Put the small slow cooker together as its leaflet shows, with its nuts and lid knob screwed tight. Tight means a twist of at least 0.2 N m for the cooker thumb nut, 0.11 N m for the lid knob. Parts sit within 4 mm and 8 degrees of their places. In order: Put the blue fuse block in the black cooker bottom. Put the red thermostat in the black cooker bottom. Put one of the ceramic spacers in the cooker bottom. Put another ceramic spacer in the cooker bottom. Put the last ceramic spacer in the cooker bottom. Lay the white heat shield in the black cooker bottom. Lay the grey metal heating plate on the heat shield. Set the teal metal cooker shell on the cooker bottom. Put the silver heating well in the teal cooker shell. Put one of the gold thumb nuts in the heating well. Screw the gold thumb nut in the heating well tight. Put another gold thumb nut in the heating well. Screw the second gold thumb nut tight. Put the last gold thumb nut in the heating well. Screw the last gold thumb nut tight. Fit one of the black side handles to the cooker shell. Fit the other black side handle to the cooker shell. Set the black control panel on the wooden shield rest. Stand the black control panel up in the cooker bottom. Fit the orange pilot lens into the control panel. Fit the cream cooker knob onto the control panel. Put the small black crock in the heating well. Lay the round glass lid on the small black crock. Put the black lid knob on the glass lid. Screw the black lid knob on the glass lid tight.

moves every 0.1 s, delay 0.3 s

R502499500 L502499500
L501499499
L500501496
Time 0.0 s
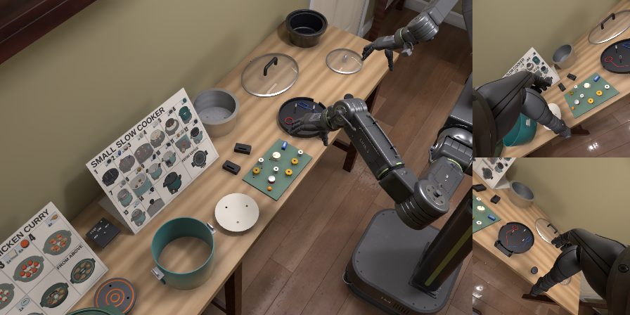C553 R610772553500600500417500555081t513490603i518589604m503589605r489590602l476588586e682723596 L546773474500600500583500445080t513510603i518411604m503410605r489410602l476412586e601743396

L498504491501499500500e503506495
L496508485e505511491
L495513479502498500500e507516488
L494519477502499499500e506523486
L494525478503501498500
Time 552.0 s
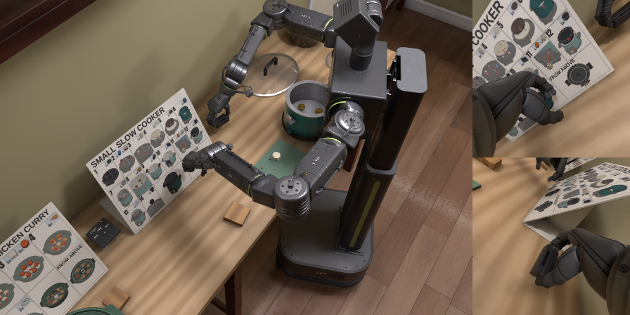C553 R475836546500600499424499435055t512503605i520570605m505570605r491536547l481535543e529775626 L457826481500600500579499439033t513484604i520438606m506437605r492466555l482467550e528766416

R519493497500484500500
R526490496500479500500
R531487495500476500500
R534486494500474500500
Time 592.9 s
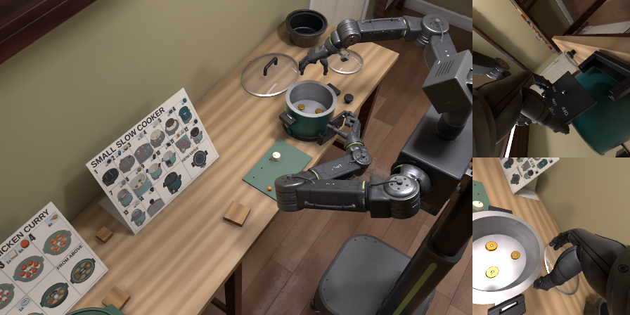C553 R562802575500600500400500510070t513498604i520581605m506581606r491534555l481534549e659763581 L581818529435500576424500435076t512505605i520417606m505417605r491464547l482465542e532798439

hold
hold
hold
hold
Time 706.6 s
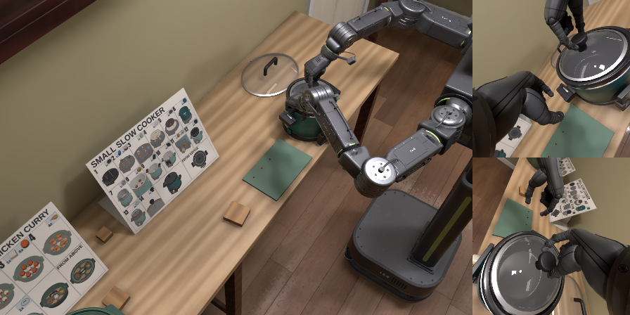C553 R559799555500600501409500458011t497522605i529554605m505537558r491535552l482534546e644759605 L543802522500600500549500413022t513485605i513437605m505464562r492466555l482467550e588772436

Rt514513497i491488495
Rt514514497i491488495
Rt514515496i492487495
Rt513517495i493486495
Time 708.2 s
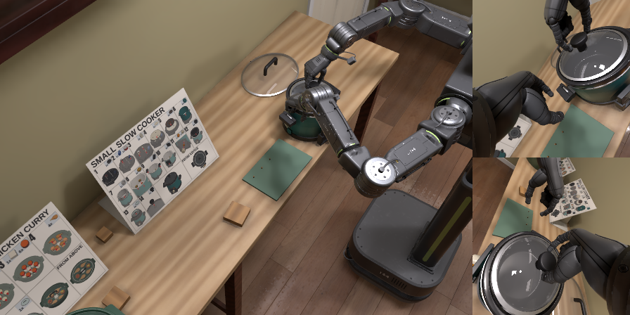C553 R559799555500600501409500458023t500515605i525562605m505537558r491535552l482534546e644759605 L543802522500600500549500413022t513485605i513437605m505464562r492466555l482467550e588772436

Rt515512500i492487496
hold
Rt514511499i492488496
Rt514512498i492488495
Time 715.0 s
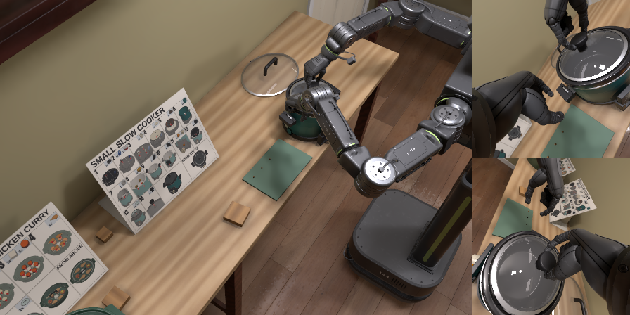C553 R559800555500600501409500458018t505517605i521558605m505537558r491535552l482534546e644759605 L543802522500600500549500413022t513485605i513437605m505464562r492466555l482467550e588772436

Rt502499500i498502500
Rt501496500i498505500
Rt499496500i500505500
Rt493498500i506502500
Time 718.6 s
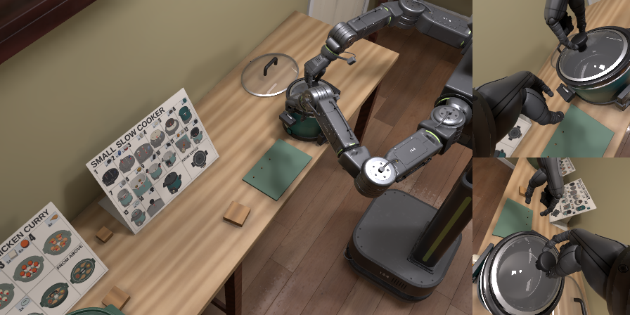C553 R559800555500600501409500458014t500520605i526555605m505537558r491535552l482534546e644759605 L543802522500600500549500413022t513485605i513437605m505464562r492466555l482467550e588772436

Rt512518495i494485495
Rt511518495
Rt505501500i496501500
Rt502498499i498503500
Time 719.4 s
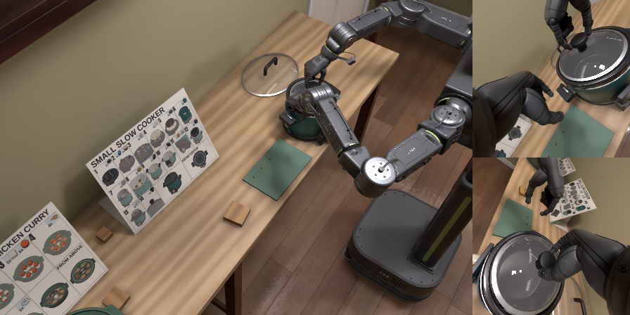C553 R559800555500600501409500458023t513514605i512563605m505537558r491535552l482534546e644759605 L543802522500600500549500413022t513485605i513437605m505464562r492466555l482467550e588772436

Rt482507500i516493500
Rt488509500i510492500
Rt499512500i502489499
Rt508516500i494486497
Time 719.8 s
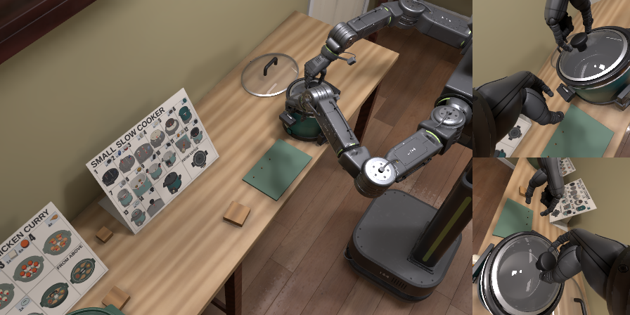C553 R559800555500600501409500458024t503514605i523563605m505537558r491535552l482534546e644759605 L543802522500600500549500413022t513485605i513437605m505464562r492466555l482467550e588772436

Rt512517499i491484496
Rt514512500i492488496
Rt514511499
Rt514511498i492488495
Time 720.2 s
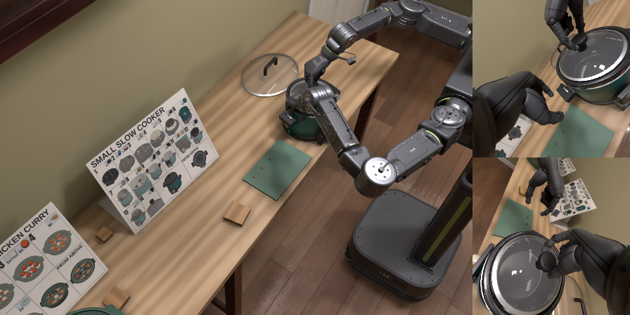C553 R559800555500600501409500458011t497522605i528554605m505537558r491535552l482534546e644759605 L543802522500600500549500413022t513485605i513437605m505464562r492466555l482467550e588772436

Rt515513497i492488495
Rt515514497i492488495
Rt514516496i492487495
Rt513517496
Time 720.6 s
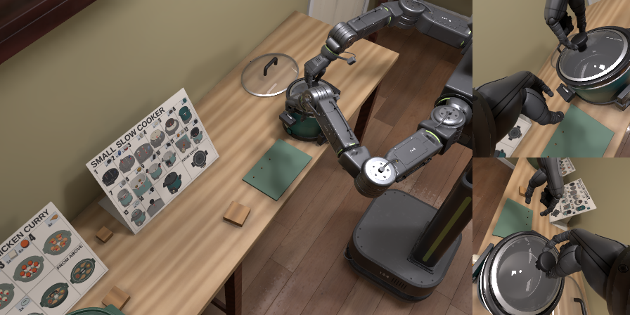C553 R559800555500600501409500458014t500519605i525556605m505537558r491535552l482534546e644759605 L543802522500600500549500413022t513485605i513437605m505464562r492466555l482467550e588772436

Rt512518495i495484495
Ri498484496
Rt503500499i497501500
Rt501497499i498504500
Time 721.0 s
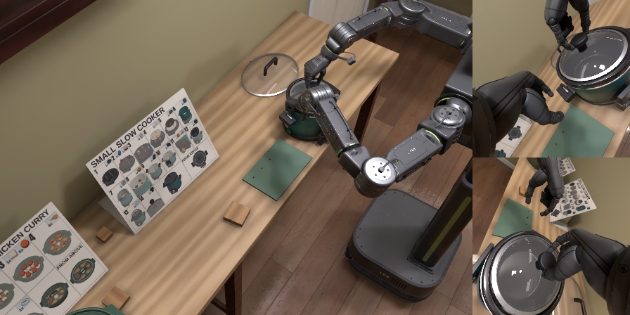C553 R559800555500600501409500458020t509516605i516560605m505537558r491535552l482534546e644759605 L543802522500600500549500413022t513485605i513437605m505464562r492466555l482467550e588772436

Rt499496500i499504500
Rt495498500i505503500
Rt487501500i512499500
Rt483506500i517495500
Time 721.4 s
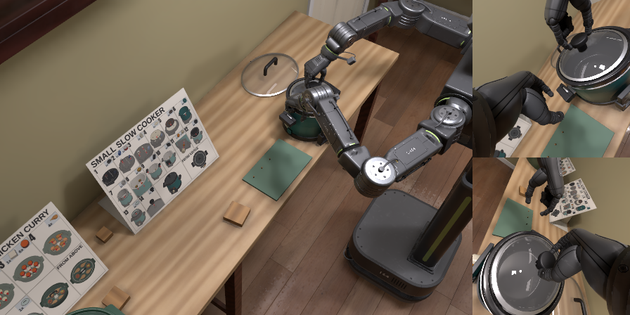C553 R559800555500600501409500458023t514514604i512563605m505537558r491535552l482534546e644759605 L543802522500600500549500413022t513485605i513437605m505464562r492466555l482467550e588772436

Rt485508500i514493500
Rt495510500i506491499
Rt505514500i496487498
Rt511517499i491484496
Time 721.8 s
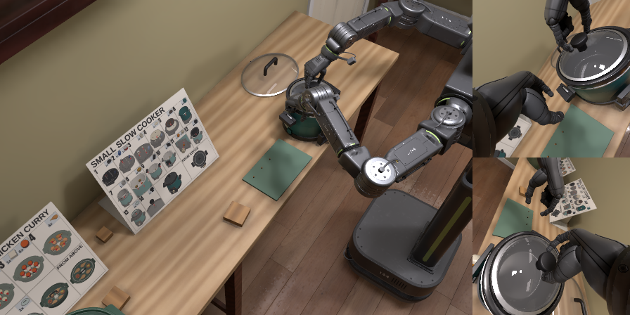C553 R559800555500600501409500458022t499515605i526562605m505537558r491535552l482534546e644759605 L543802522500600500549500413022t513485605i513437605m505464562r492466555l482467550e588772436

Rt514512500
hold
Rt514511499i492488496
Rt514512498
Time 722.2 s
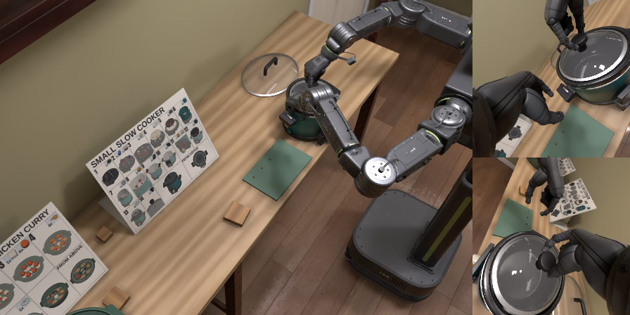C553 R559800555500600501409500458011t497523605i527554605m505537558r491535552l482534546e644759605 L543802522500600500549500413022t513485605i513437605m505464562r492466555l482467550e588772436

Rt515513497i492488495
Rt514515496i492487495
Rt514516496i492486495
Rt513518495
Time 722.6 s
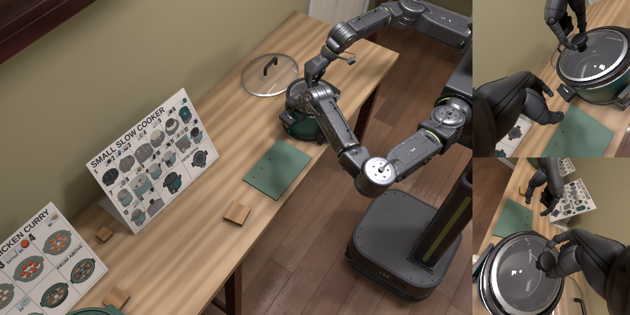C553 R559800555500600501409500458015t501519605i524556605m505537558r491535552l482534546e644759605 L543802522500600500549500413022t513485605i513437605m505464562r492466555l482467550e588772436

Ri497484495
Rt504501499i497501500
Rt502498499i498504500
Rt501497500i499505500
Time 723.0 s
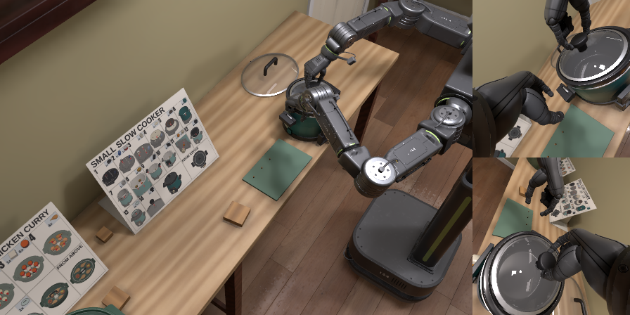C553 R559800555500600501409500458020t511516605i514560605m505537558r491535552l482534546e644759605 L543802522500600500549500413022t513485605i513437605m505464562r492466555l482467550e588772436

Rt498498500i502503500
Rt490500500i509500500
Rt484504500i516496500
Rt483507500i516493500
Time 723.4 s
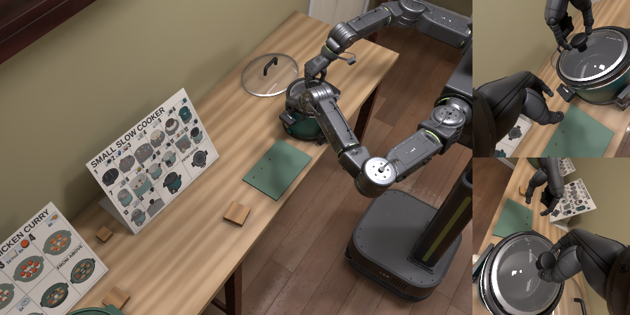C553 R560800555500600501409500458025t514513605i512564605m505537558r491535552l482534546e644759605 L543802522500600500549500413022t513485605i513437605m505464562r492466555l482467550e588772436

Rt490509500i509492500
Rt501512500i500489498
Rt510516500i493485497
Rt512517499i491485496
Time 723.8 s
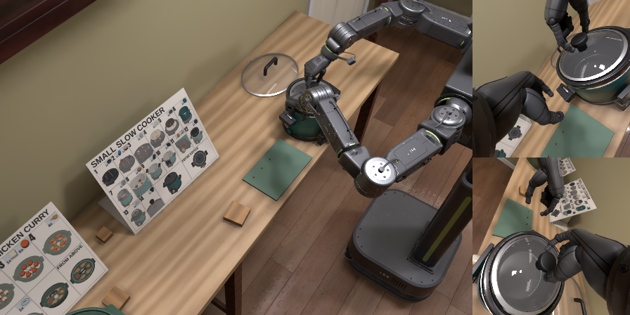C553 R559800555500600501409500458019t496517605i529560605m505537558r491535552l482534546e644759605 L543802522500600500549500413022t513485605i513437605m505464562r492466555l482467550e588772436

Rt514511500i492488497
Rt514511499i492488496
Rt514511498
R502500500t514513498i492488495
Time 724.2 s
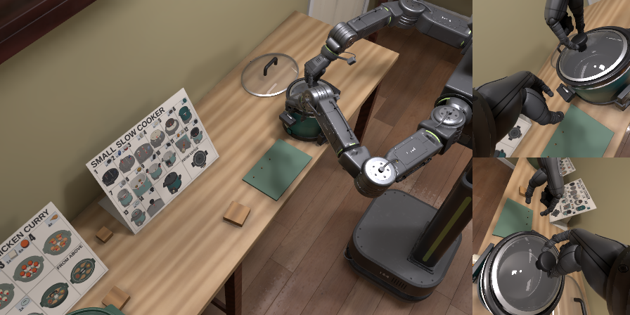C553 R559800555500600501409500458010t497523605i527554605m505537558r491535552l482534546e644759605 L543802522500600500549500413022t513485605i513437605m505464562r492466555l482467550e588772436

Rt514514497
Rt514515496i492487495
Rt513516496
Ri495485495
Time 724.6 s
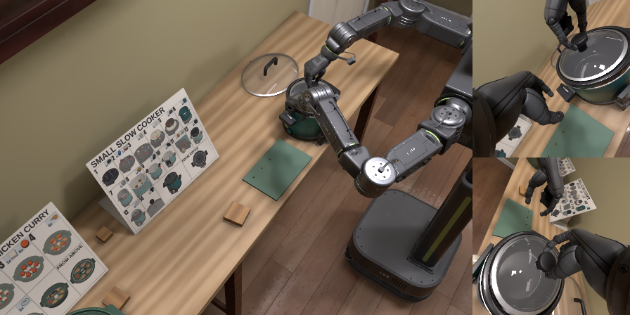C553 R559800555500600501409500458016t502519605i523557605m505537558r491535552l482534546e644759605 L543802522500600500549500413022t513485605i513437605m505464562r492466555l482467550e588772436

Rt509518496
Rt502499500i498502500
Rt501496499i500505500
Rt499496499i502505500
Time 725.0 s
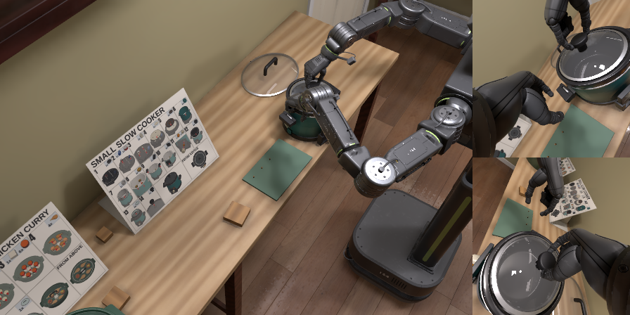C553 R559800555500600501409500458020t510516605i515560605m505537558r491535552l482534546e644759605 L543802522500600500549500413022t513485605i513437605m505464562r492466555l482467550e588772436

Rt494499500i507502500
Rt487503500i512497500
Rt484507500i514493500
Rt489508500i510492500
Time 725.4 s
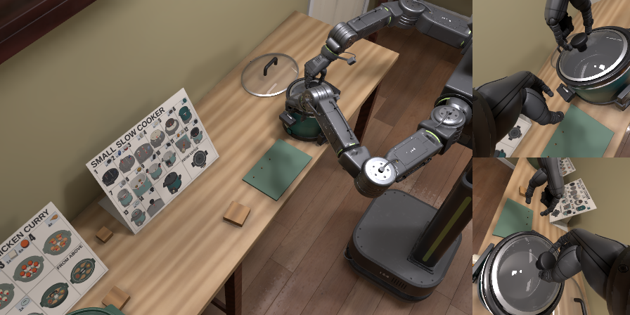C553 R559800555500600501409500458026t511513604i515565605m505537558r491535552l482534546e644759605 L543802522500600500549500413022t513485605i513437605m505464562r492466555l482467550e588772436

Rt498510500i503491499
Rt508515500i495487498
Rt512517499i491484496
Rt514511500i492488496
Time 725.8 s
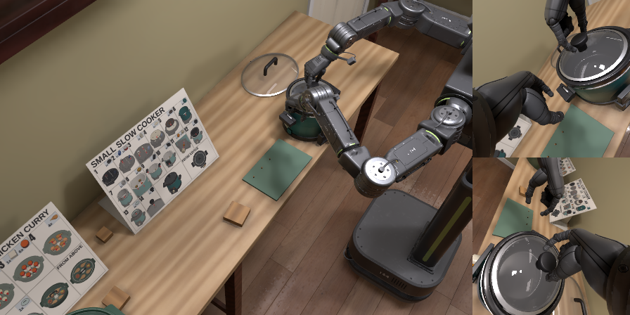C553 R559800555500600501409500458016t495519605i530558605m505537558r491535552l482534546e644759605 L543802522500600500549500413022t513485605i513437605m505464562r492466555l482467550e588772436

hold
hold
Rt512512499
hold
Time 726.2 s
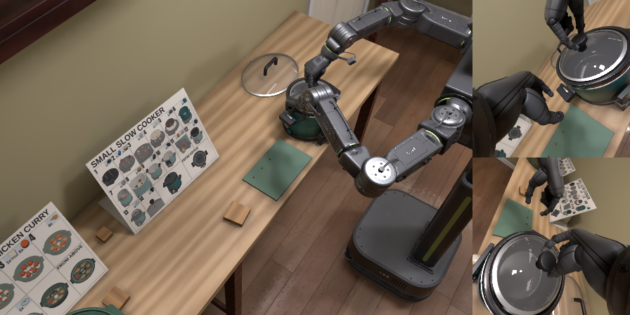C553 R559800555500600501409500458011t498522605i528554605m505537558r491535552l482534546e644759605 L543802522500600500549500413022t513485605i513437605m505464562r492466555l482467550e588772436

Ri493488496
Rt512513499
hold
Rt511514498
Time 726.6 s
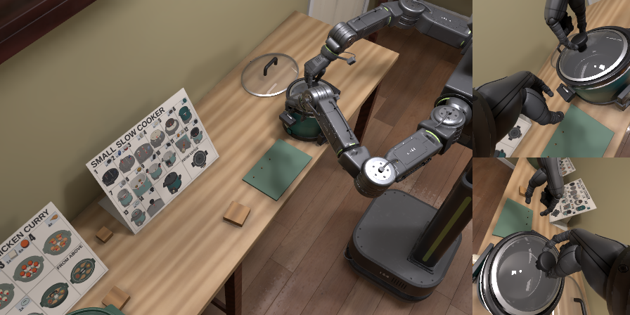C553 R559800555500600501409500458013t500520605i527555605m505537558r491535552l482534546e644759605 L543802522500600500549500413022t513485605i513437605m505464562r492466555l482467550e588772436

Rt507516497
Rt501508499i499494498
Rt496500499i503502499
Rt496498500i503504500
